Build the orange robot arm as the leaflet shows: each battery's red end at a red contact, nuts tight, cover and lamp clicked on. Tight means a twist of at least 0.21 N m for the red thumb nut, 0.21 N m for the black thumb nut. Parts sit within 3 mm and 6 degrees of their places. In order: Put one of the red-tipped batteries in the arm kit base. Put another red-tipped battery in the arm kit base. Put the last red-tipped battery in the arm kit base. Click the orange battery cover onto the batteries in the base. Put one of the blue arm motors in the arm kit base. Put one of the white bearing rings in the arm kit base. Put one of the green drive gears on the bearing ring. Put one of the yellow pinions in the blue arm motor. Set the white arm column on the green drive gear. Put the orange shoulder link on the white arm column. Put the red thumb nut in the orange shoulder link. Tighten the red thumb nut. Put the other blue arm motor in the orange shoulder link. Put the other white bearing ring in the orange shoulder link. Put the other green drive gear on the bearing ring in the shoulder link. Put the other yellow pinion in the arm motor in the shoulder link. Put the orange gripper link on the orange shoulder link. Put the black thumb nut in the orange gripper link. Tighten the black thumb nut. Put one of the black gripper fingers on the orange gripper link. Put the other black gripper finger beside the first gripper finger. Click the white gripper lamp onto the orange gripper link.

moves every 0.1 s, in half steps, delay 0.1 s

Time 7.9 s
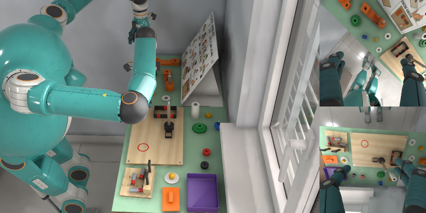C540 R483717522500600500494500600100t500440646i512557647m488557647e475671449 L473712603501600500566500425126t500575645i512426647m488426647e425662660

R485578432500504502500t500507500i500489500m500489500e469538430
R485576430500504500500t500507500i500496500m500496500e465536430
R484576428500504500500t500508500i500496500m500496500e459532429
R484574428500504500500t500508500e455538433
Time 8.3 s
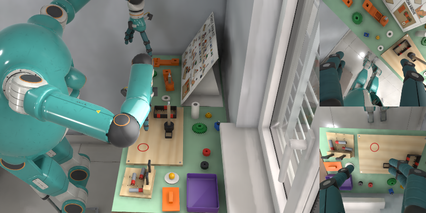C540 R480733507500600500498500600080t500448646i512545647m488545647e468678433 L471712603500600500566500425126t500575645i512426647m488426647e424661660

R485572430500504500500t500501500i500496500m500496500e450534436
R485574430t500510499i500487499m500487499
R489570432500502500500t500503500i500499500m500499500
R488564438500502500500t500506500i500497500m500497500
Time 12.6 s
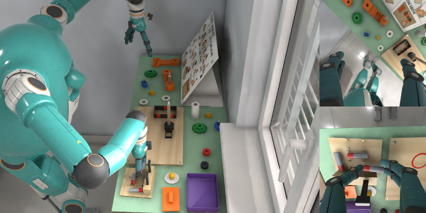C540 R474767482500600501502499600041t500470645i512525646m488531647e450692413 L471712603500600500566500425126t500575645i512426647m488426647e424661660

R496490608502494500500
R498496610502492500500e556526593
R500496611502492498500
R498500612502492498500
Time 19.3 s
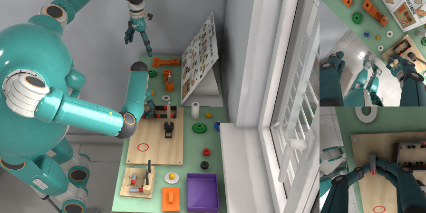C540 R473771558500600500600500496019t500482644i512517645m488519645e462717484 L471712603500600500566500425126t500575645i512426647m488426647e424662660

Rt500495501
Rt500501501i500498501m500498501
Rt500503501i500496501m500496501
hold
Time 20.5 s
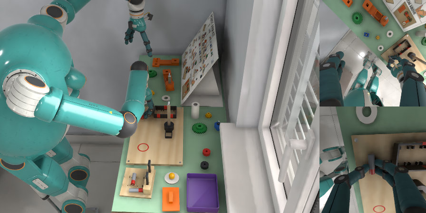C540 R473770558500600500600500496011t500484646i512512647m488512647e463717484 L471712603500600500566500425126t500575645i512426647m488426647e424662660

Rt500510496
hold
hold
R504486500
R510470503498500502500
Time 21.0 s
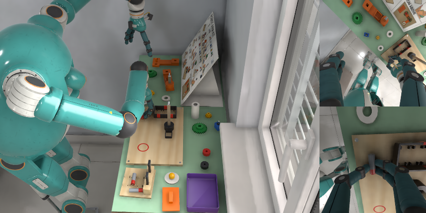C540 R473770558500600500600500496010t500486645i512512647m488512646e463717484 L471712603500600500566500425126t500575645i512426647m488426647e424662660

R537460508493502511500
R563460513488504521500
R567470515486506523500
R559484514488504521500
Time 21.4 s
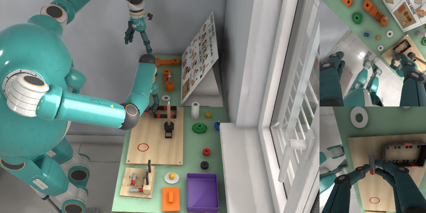C540 R480763560492600495600507494010t500486645i512512647m488512646e465710491 L471712603500600500566500425126t500575645i512426647m488426647e424662660

R549494511490504517500
R538506506493504511500
R526514503
R514512501
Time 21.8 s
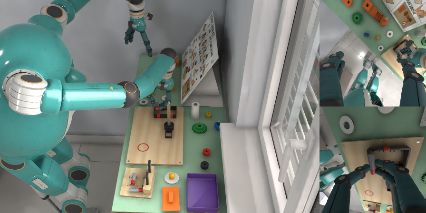C540 R491761562479597488597520490010t500486645i512512647m488512646e464700506 L471712603500600500566500425126t500575645i512426647m488426647e424662660

hold
hold
R500500500
hold
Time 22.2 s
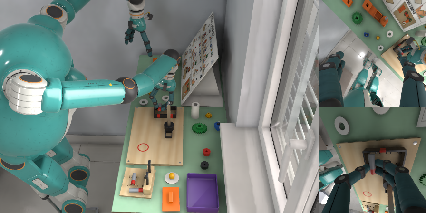C540 R492763562479597488597520490010t500486645i512512647m488512646e463699508 L471712603500600500566500425126t500575645i512426647m488426647e424662660

hold
R498504500
R496506498
R498508498
R500508500
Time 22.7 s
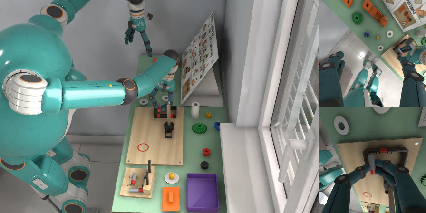C540 R492764562479597487597520490010t500486645i512512647m488512646e463700508 L471712603500600500566500425126t500575645i512426647m488426647e424662660

R500508502
R500508502
R500508502
R498506500504500500500
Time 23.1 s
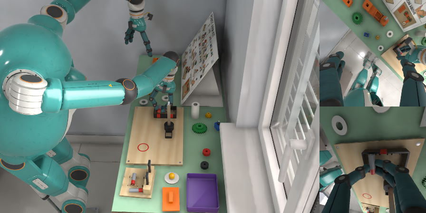C540 R492765562479597487597520490010t500486645i512512647m488512646e463700508 L471712603500600500566500425126t500575645i512426647m488426647e424662660

R498506498512500501500
R498506496518500500500
R498506496518500498500
R500504496516500498500
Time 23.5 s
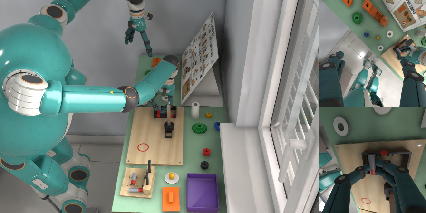C540 R492767562479598497598521492010t500486645i512512647m488512646e464704502 L471712603500600500566500425126t500575645i512426647m488426647e424662660

R500504498510500501500
hold
hold
hold
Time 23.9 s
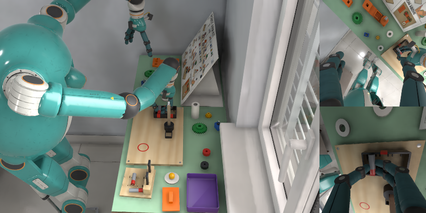C540 R492767562479598502597521493009t500486645i512512647m488513647e465707497 L471712603500600500566500425126t500575645i512426647m488426647e424662660

Rt500504499i500496499m500496499
Rt500499500i500499500m500499500
Rt500498500i500501500m500501500
Rt500497500i500503500m500503500
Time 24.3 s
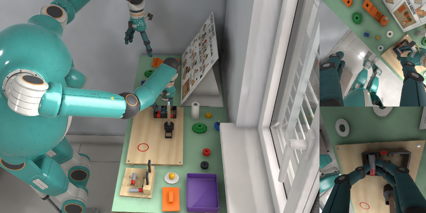C540 R492767562479598502597521493011t500486645i512513647m488513647e465707497 L471712603500600500566500425126t500575645i512426647m488426647e424662660

Rt500497500
R500496500
R500468498t500496501
R500436498t500496501
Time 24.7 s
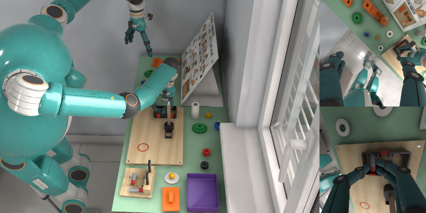C540 R492766562479598502597521493015t500484644i512516647m488516647e465707497 L471712603500600500566500425126t500575645i512426647m488426647e424662660

R502410498t500499501i500501500m500501500e521460488
R502396498500498500500
R504390498500492498500e525436497
R502394498498484498500e526420497
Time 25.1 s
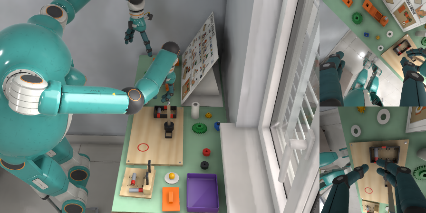C540 R492746561479598502598521495018t500482646i512516647m488517647e469699494 L471712603500600500566500425126t500575645i512426647m488426647e424661660

R496404479498476498500e529416475
R487428454500470496500e528428443
R480470427500466496500e523454414
R474512407500462496500e515478399
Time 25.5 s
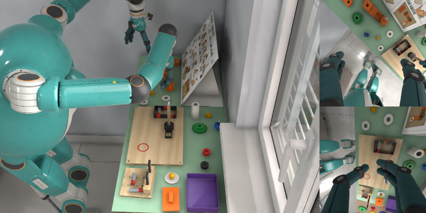C540 R491728555483599499598517513018t500482646i512517647m488517647e475683488 L471712603500600500566500425126t500575645i512426647m488426647e424662660

R470538400500460496500e505504394
R472544402502458496500e497516397
R472550402502456496500
R474542405503456494500
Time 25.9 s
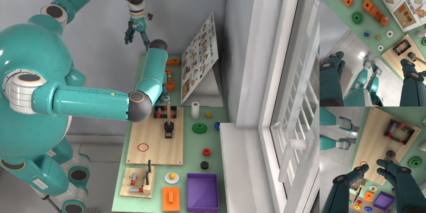C540 R485736533488599495590513542018t500482646i512517647m488517647e477682466 L471713603500600500566500425126t500575645i512426647m488426647e424662660

R474540405503456494500
R476542403503454494500
R476542403504454496500
R476542405504456496500
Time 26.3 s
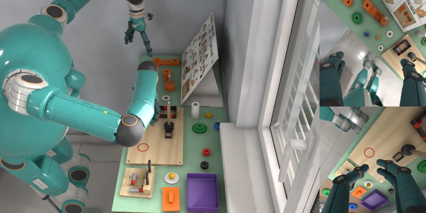C540 R480745512495600495571507570018t500482646i512517647m488517647e472686444 L471712603500600500566500425126t500575645i512426647m488426647e424662660

R476542405504460496500
R478542405504462496500
R478542403504464498500
R476540407504466498500
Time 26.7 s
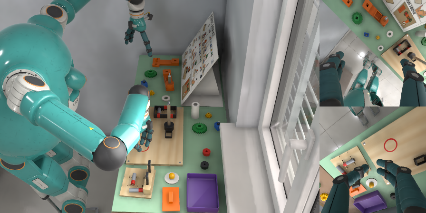C540 R475754491499600498546502589018t500482646i512517647m488517647e460687423 L471712603500600500566500425126t500575645i512426647m488426647e424662660

R479534417504474498500
R482530428502480498500
R484524446502486500500
R488518461500492500500
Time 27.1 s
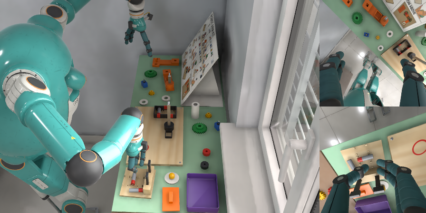C540 R471761474500600500529500596018t500482646i512517647m488517647e447683408 L471712603500600500566500425126t500575645i512426647m488426647e424662660

R494508479500496500500
hold
R500500500
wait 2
R500514500t500492500i500508500m500507500
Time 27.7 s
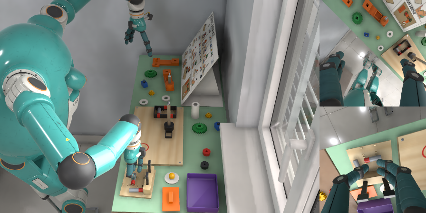C540 R470763471500600501527499596018t500482646i512517647m488517647e442682404 L471712603500600500566500425126t500575645i512426647m488426647e424662660

R500528502t500484500i500516500m500516500
R498532502t500484500i500516500m500516500
R498526502i500511499
R500520500
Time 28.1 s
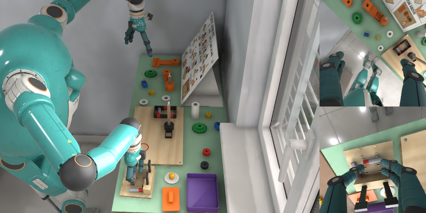C540 R469768471500600501527499596043t500469646i512529647m488529647e443685405 L471712603500600500566500425126t500575645i512426647m488426647e424662660

R500514500
R500510500
R500508500
hold
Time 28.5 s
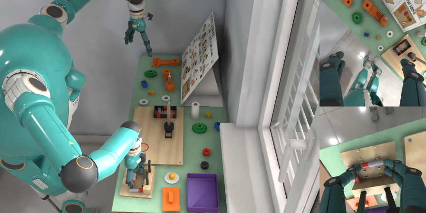C540 R469771471500600501527499596052t500465646i512534646m488534647e443687405 L471712603500600500566500425126t500575645i512426647m488426647e424662660

hold
Rt500505500i500496500m500495500
Ri500495500
Rt500505500m500494500
Rt500501499i500499500m500499499
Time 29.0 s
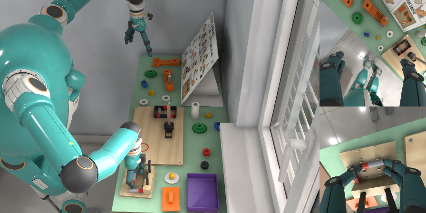C540 R469771471500600501527499596047t500467646i512532646m488531647e443687405 L471712603500600500566500425126t500575645i512426647m488426647e424662660

Rt500504499i500497500m500498499
Rt500508498i500495499m500496499
Rt500509498i500493499m500495499
R500498502
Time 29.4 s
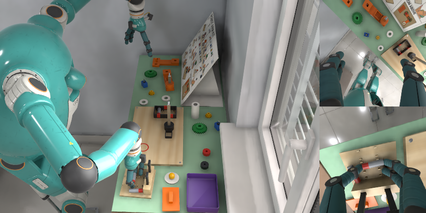C540 R469771471500600501527499596044t500469645i512532647m488528646e443687405 L471712603500600500566500425126t500575645i512426647m488426647e424662660

R500486504t500508498i500490498m500496499
R503472510
R506468539
R506472571
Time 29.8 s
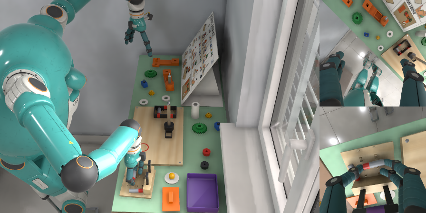C540 R470768472500600501527499596040t500471645i512532647m488523645e443686406 L471712603500600500566500425126t500575645i512426647m488426647e424662660

R508482593
R507490601500498500500
R507496605
R507496605e557530589
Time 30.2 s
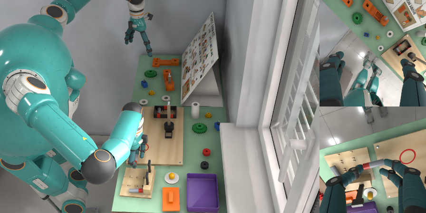C540 R471764490500600501526499597040t500471645i512532647m488523645e455693418 L471712603500600500566500425126t500575645i512426647m488426647e424662660

R507498607e552524594
R505500607502498500500e544524595
R503502607e538524599
R501500605502498498500
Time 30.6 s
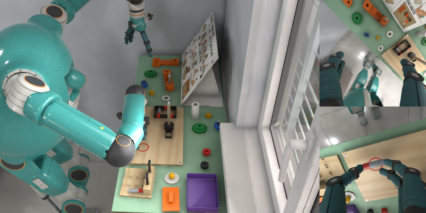C540 R472764513500600501525499597040t500471645i512532647m488523645e466699439 L471712603500600500566500425126t500575645i512426647m488426647e424662660

R503498603
R503498601
R505498599500498500500
R507500599
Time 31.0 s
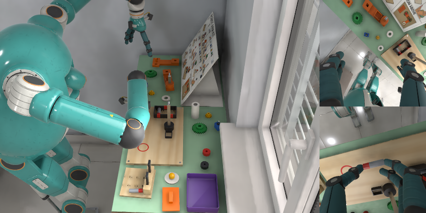C540 R472764536500600502524498597040t500471645i512532647m488523645e471702460 L471712603500600500566500425126t500575645i512426647m488426647e424662660

R507502587
R507506569
R505514549
R503518530
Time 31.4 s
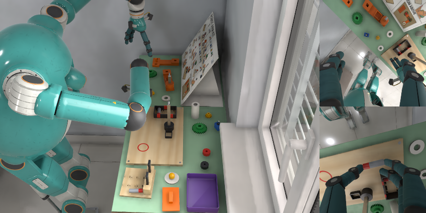C540 R474764555500600501524499597040t500471645i512532647m488523645e471703479 L471712603500600500566500425126t500575645i512426647m488426647e424662660

R500514514
hold
R500500500502500498500
hold
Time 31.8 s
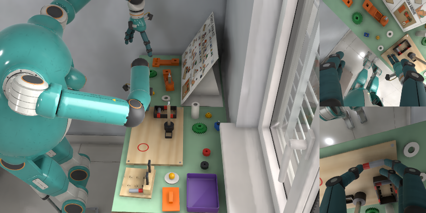C540 R474767559500600501523499597040t500471645i512532647m488523645e470704484 L471712603500600500566500425126t500575645i512426647m488426647e424662660

hold
R500510498504500500500
R500518498508500501500
R500518498
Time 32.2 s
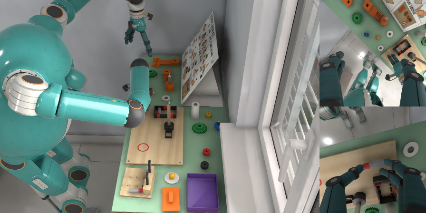C540 R474768559500600503523497597040t500471645i512532647m488523645e470705482 L471712603500600500566500425126t500575645i512426647m488426647e424662660

R500510498
R500506500
R500502500
hold
hold
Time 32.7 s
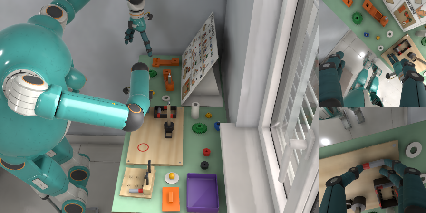C540 R474770559500600505523495597040t500471645i512532647m488523645e469706481 L471712603500600500566500425126t500575645i512426647m488426647e424662660

Rt500503500i500494499
Rt500499500i500499500
Rt500498500i500501500m500502500
R500500500500504500500t500497500i500503500m500503500
R500490500500518500500t500496500i500504500m500505500
R500480500498536500500t500496500e502492502
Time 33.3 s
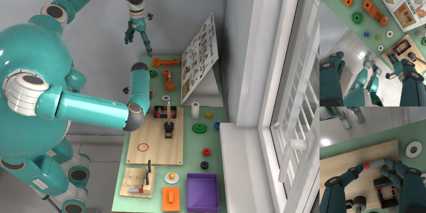C540 R474770559500600505526495596044t500469645i512535647m488525645e469706481 L471712603500600500566500425126t500575645i512426647m488426647e424662660

R500478500498558500500i500501500m500507501e501496506
R498484502498572502500t500498501i500498500m500507501e495506508
R496490502498580502500m500506501e493514511
R500488504496582502500
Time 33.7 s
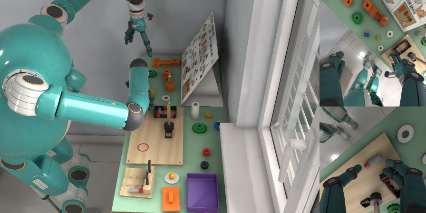C540 R474766559502600503566496575052t500465645i512536647m488532646e469706482 L471712603500600500566500425126t500575645i512426647m488426647e424662660

R498490502496582502500t500499500
R498488502498578502500
R498490502500570502500
R498492502500558502500
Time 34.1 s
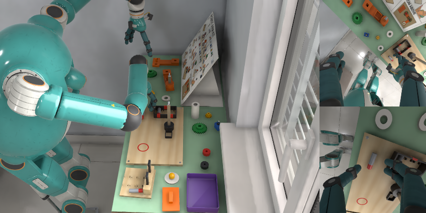C540 R473764559501600500597499526053t500464645i512535647m488534646e467709484 L471712603500600500566500425126t500575645i512426647m488426647e424662660

R498494502500544502500m500501500
R498494504500532502500
R498496502498518500500
hold
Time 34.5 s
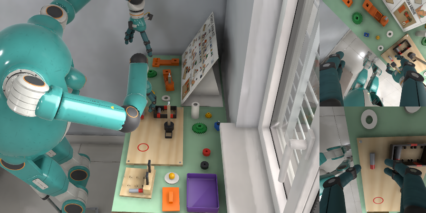C540 R473762560500600500600500495054t500464645i512535647m488534646e466712486 L471712603500600500566500425126t500575645i512426647m488426647e424662660

R500500500500500500500
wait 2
R500516500500502500500t500508500i500491499m500492500
R500530500500504500500t500512500i500488499m500489500
R500532502t500512500i500488500m500489500
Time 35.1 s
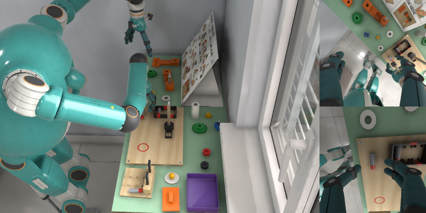C540 R473763560500600499600500494051t500465645i512533647m488533646e465712486 L471712603500600500566500425126t500575645i512426647m488426647e424662660

R500526502t500507498i500495499m500495499e498504498
R500520500t500502500i500498500m500498500
R500514500t500506499i500496499m500496500
R500510500t500515495i500489497m500489497
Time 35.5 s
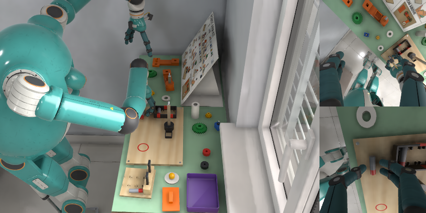C540 R473769560500600499600500493030t500477645i512523646m488524646e464714486 L471712603500600500566500425126t500575645i512426647m488426647e424662660

R500508502t500501500i500499500m500499500
Rt500495502i500502501m500502501
Ri500505502
Ri500504502
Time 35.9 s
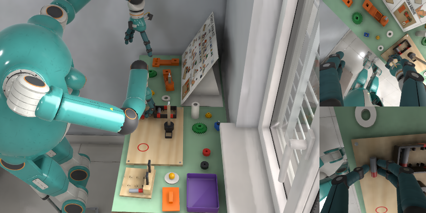C540 R473771560500600499600500493020t500482644i512518645m488519645e464715486 L471712603500600500566500425126t500575645i512426647m488426647e424662660

Rt500496501i500503501m500502501
Rt500502501i500498501m500498501
Rt500504501i500496501m500496501
hold
Rt500506500i500494500m500494500
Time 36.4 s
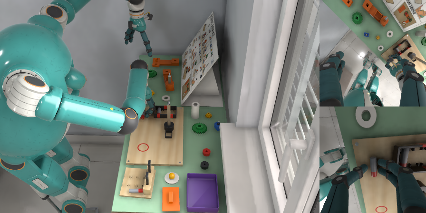C540 R473770560500600500600500493021t500480646i512519647m488519647e464715486 L470712603500600500566500425126t500575645i512426647m488426647e424662660

Rt500506499i500494499m500494499
Rt500506499i500494499m500494499
R500504498t500506500i500494500m500494500
Rt500501500i500499500m500499500
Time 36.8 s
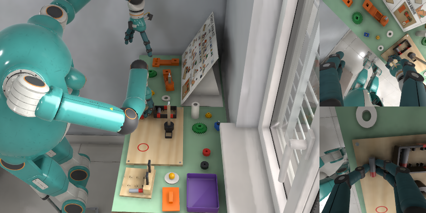C540 R473770560500600500600500493012t500485646i512513647m488514647e464715486 L470712603500600500566500425126t500575645i512426647m488426647e424662660

Rt500504498i500498499m500498499
Rt500508496i500495497m500495497
Rt500510496i500494497m500494497
hold
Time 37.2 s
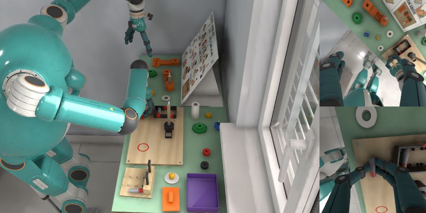C540 R473770560500600500600500493010t500486645i512513646m488513646e464715486 L471712603500600500566500425126t500575645i512426647m488426647e424662660

Ri500494498m500494498
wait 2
R502486498
R506466501498500498500
R530448505495498487500
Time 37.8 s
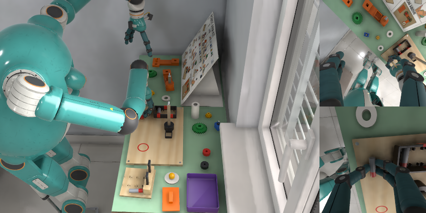C540 R473770560500600499600500493010t500486645i512513646m488513646e464714486 L471712603500600500566500425126t500575645i512426647m488426647e424662660

R555446508491498475500
R580464509486496458500
R593488510482494446500
R591502510481496448500
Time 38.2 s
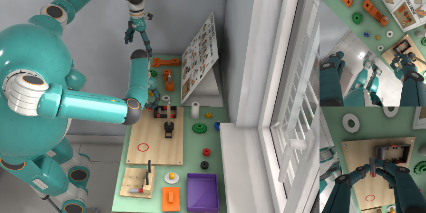C540 R484760561518598494598482495010t500486645i512513646m488513646e467706490 L471712603500600500566500425126t500575645i512426647m488426647e424662660

R580508509486496458500e499478532
R558518504493496473500e496490520
R536522502496498485500
R514516501
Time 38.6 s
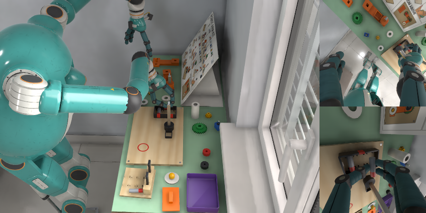C540 R502761563547587485588453501010t500486645i512513646m488513646e467701498 L471712603500600500566500425126t500575645i512426647m488426647e424662660

R502506500500500498500
hold
hold
hold
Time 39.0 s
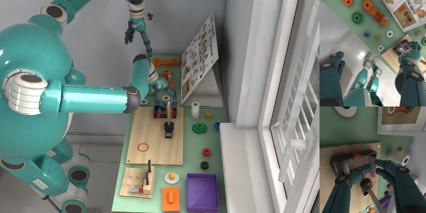C540 R504763563549586484587450502010t500486645i512513646m488513646e466702499 L471712603500600500566500425126t500575645i512426647m488426647e424662660

R500504502
R500508502498500500500
R498510500
R498510500
